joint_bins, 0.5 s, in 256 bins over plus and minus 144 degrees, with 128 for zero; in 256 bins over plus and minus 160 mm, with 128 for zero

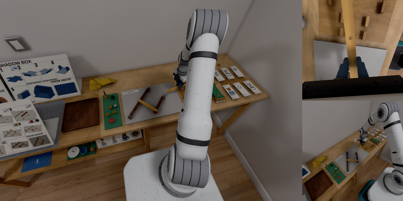R joints 22 43 101 -1 36 54, 570 -208 117, 0 -1 -100, -97 -24 1, 19. Torso joints 580. Base. Head -14 53. Camera -4 132 803, 58 -14 -80, -24 -97 0

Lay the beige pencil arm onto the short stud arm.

123 128 128 128 128 150 0 128 128 128 128 128 128
